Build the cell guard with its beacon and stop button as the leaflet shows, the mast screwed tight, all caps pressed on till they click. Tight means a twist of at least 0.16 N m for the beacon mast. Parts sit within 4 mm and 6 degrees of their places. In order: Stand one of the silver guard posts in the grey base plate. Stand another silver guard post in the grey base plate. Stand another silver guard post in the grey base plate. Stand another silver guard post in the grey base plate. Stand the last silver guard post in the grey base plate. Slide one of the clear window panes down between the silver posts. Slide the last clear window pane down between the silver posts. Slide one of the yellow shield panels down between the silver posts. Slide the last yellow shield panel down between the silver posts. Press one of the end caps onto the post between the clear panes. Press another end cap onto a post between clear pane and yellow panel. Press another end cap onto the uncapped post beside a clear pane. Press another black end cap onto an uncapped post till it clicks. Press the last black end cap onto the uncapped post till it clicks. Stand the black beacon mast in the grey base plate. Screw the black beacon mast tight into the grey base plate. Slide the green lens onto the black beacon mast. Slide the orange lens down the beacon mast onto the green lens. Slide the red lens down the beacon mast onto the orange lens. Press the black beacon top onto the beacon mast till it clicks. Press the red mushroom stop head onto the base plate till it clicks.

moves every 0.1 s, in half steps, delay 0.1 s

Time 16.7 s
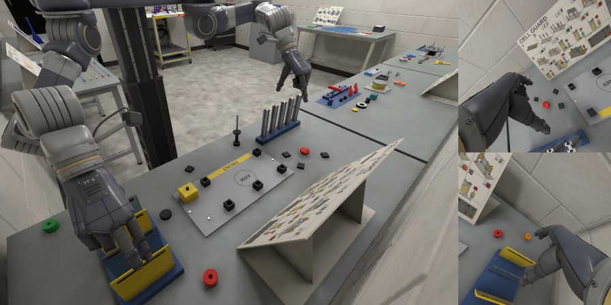C538 R455589303500600500564500424096t515488623i524605624m506606625r490540567l478539561e378573359 L554575429500600500436500576072t515512623i515394624m506456574r490460567l478461560e532522529

R478482520t500513501i500487500m500488500 L474482531t500489501i500512501e479486526
R464508529t500512500i500489500m500488500 L460498549t500490500i500511500e465496543
R462534532t500513500i500488500m500488500 L452520559t500491499i500510499
R469546526t500512500i500488500m500488500 L450538559t500490500i500511500
R481550517t500512500i500488500m500488500 L457550551t500489500i500512500
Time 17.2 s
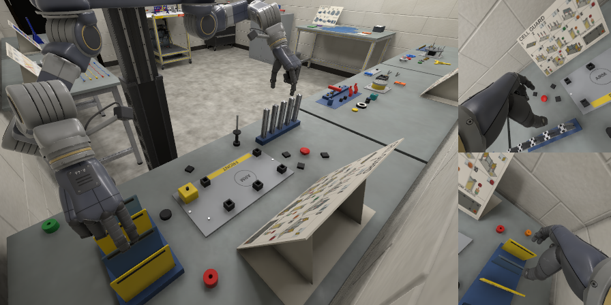C538 R448589308500600500564500423064t515507624i524584626m506587625r490540566l478539560e373577364 L546575439500600500436500576046t515496625i515413625m506456574r490460567l478461560e524521539

R490546509t500510500i500488500m500488500 L469554540t500489500i500505500e461530536
R495536505t500509500i500495500m500488500 L478552528t500491500i500505500e473528525
R497526503t500508500i500496500m500495500e500508510 L484546518t500499500i500505500r500500499e481528515
R497516503t500503500m500496500e498506507 L488536511t501487498i502519497m500500498r500500497l501500498e489524507
R496506501i500499500m500499500 L493526506t500498500i500503500m499500500r500500499l501500500
